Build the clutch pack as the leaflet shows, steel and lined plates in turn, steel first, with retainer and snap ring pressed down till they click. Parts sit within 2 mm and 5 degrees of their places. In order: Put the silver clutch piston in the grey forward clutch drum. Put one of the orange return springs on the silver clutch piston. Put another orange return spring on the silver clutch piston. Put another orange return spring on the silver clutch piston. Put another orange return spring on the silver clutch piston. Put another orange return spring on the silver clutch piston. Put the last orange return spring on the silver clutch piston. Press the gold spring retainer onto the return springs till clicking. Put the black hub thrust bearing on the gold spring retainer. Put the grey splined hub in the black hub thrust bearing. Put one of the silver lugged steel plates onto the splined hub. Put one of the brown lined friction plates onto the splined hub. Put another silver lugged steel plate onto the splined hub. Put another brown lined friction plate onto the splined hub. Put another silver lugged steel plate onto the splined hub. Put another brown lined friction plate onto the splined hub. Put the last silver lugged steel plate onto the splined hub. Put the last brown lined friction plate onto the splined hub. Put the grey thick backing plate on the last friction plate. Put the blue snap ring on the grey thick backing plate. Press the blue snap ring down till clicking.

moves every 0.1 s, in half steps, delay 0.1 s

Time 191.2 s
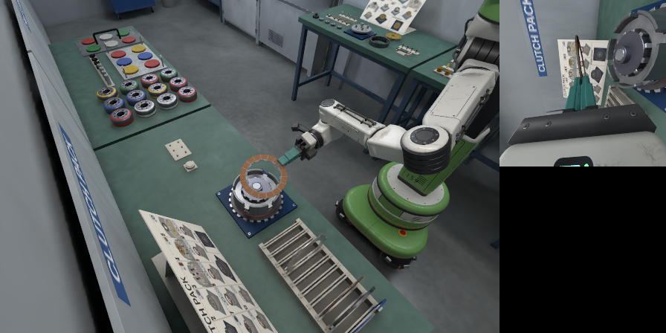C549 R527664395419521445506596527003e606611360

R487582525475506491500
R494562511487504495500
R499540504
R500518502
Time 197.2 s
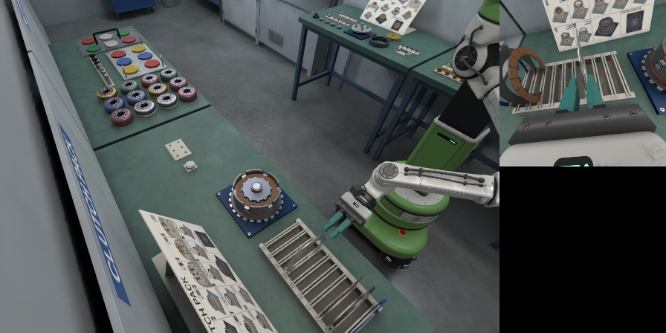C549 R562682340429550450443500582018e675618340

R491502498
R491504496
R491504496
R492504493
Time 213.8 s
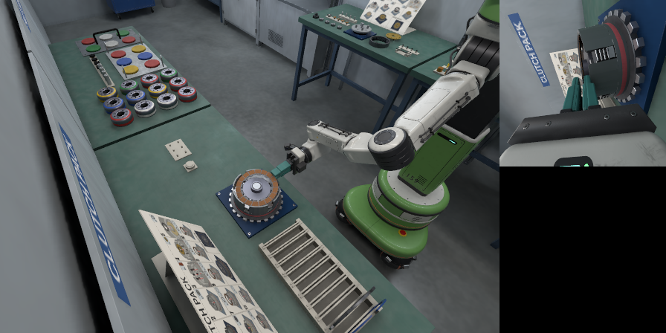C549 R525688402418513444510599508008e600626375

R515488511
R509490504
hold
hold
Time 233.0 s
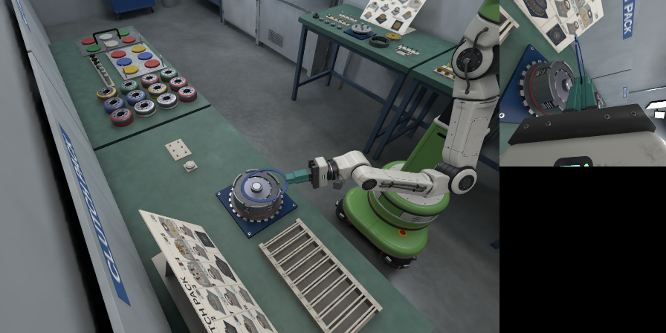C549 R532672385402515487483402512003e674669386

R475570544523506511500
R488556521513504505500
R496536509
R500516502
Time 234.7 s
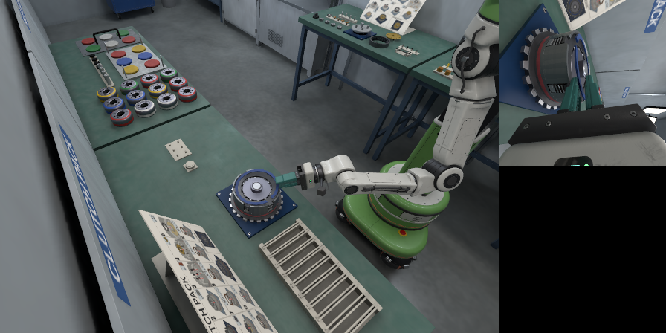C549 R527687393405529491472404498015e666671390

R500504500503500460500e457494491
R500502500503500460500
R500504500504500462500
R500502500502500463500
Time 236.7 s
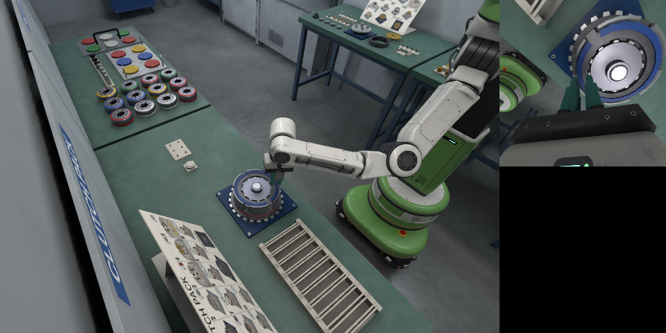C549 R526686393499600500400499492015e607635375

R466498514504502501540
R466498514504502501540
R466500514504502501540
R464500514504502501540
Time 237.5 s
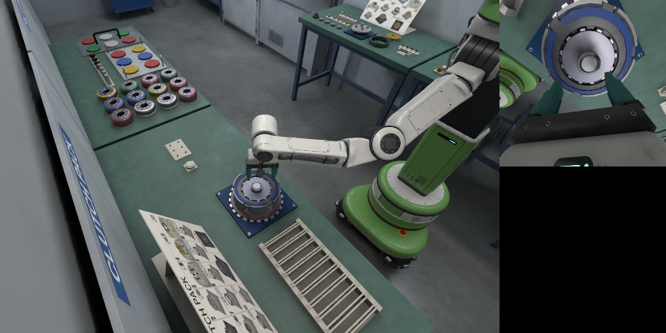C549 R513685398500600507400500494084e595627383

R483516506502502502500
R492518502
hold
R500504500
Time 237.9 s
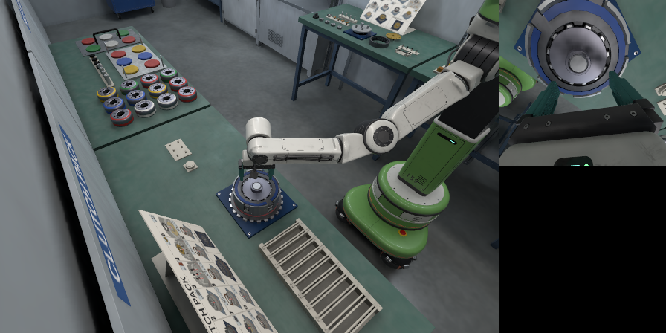C549 R509688400499600509400500495094e592625387

hold
hold
hold
R502504502
R502512502
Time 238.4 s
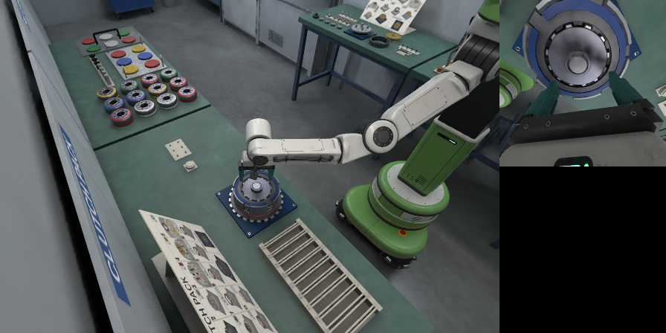C549 R509689400499600509400500495094e592625387

R502514502
R500512500
R500510500
R500510500
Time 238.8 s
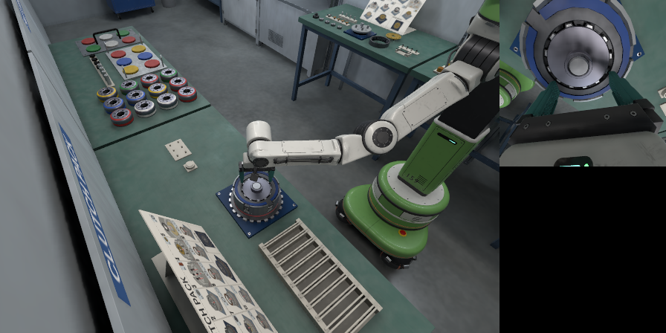C549 R509692400499600509400500495094e592626388

R500510500
R500512500
R500514500
R502514500
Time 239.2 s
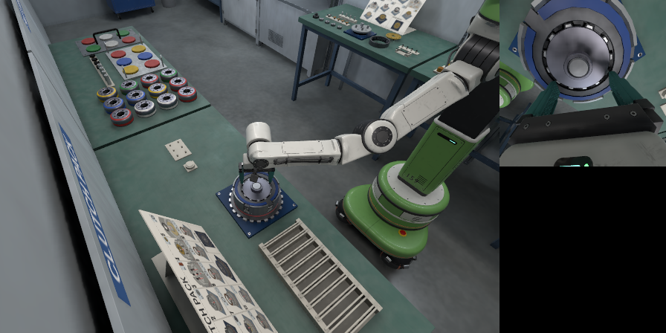C549 R509692400499600509400500495094e592626388

R502514500
R502516500
R502518500498500498500
hold
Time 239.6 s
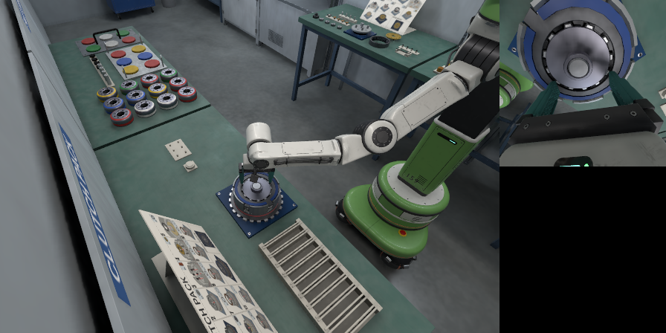C549 R509692400499600509400499495094e592626388

R502520500
hold
R502522500
R500524500
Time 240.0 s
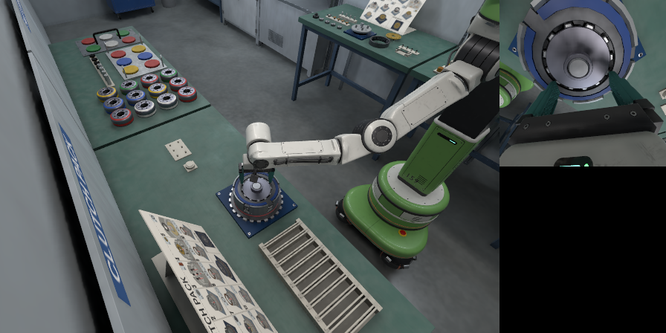C549 R509693400499600509400500495094e592626388

hold
hold
R502526500
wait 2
R502516500
R502502500
R500476500498500500500
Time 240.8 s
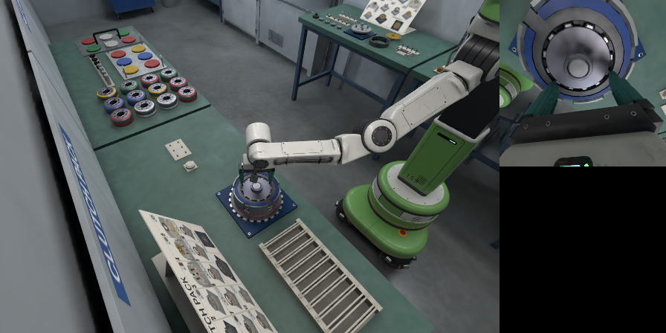C549 R509693400500600509400500495094e592626388

R502446502
R513422503
R528420504502500500500
R545422508
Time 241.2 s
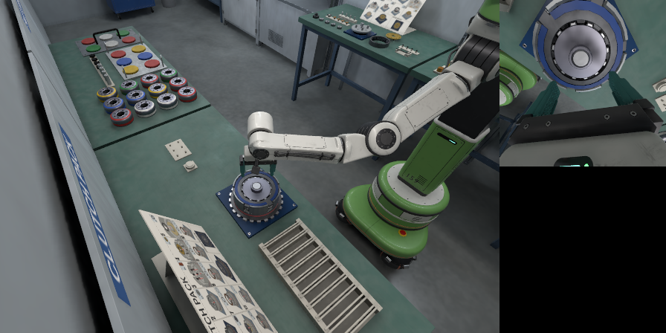C549 R511681400499600509400499495094e593626385

R557426510e535508455
R562434511
R556442510e527500463
R541460507500500498500e516492472
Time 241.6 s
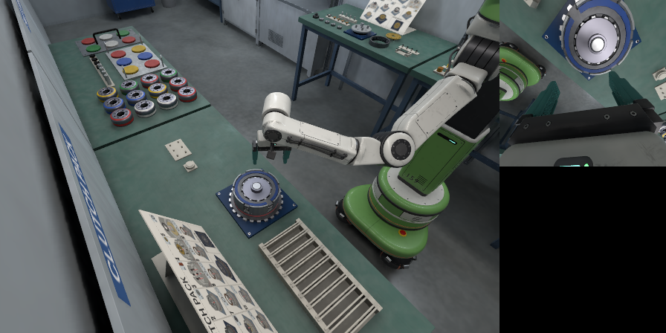C549 R522667402499600509400499495094e600627376

R526474505e510488479
hold
R504496501
hold
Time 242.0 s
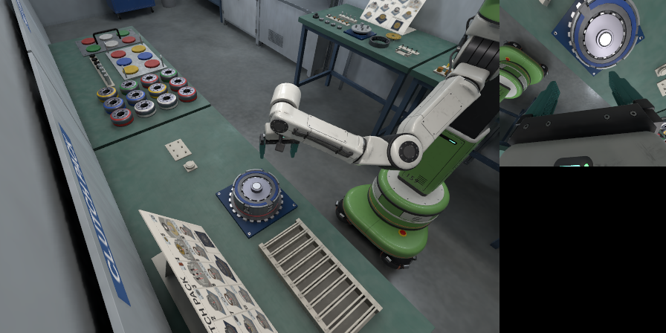C549 R526662403499600509400500495094e602626372

hold
hold
hold
hold
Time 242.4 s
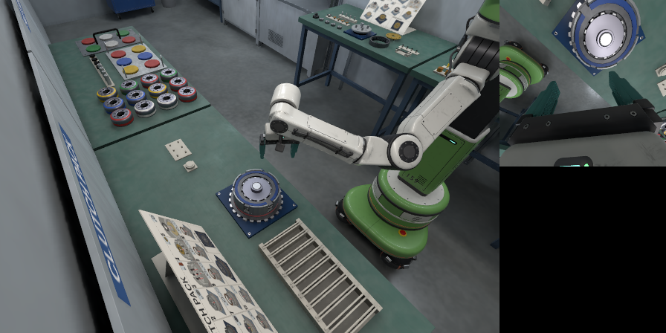C549 R527662403499600509400500495094e602626372

hold
hold
hold
hold
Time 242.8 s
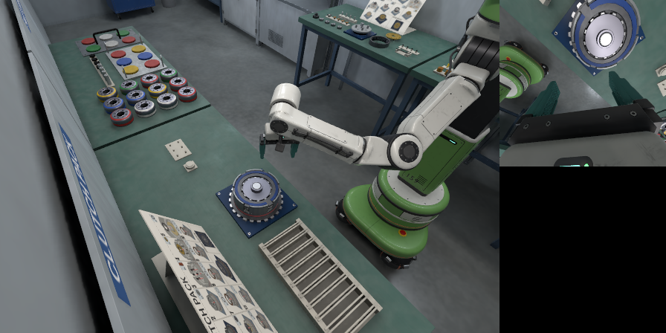C549 R527662403499600509400500495094e602626372

done
